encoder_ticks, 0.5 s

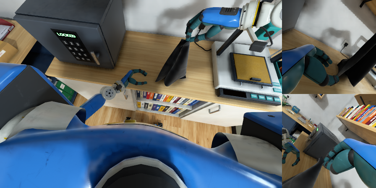R joints 37 74 -25 125 107 -49 -22, 466 -115 1194, 12 35 -93, 31 88 37, 0, tips 15 44 122, 21 55 124, 4 56 123. L joints -15 32 -30 115 70 -12 28, 416 41 942, 17 -95 -26, -99 -17 -1, 40, tips 15 -20 125, 21 -74 125, 4 -74 125. Torso joints 727. Base. Camera 106 8 1491, 36 6 -93, 17 -99 0
2468,2886,1762,3474,3266,1494,1797,0,15,44,122,21,55,124,4,56,123,1878,2407,1707,3359,2844,1917,2369,40,15,-20,125,21,-74,125,4,-74,125,727,0,0,2048

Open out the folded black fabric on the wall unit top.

2466,2898,1756,3492,3245,1500,1823,0,17,48,120,21,50,122,4,56,123,1879,2403,1700,3354,2852,1928,2367,40,15,-20,125,21,-74,125,4,-74,125,727,0,0,2048
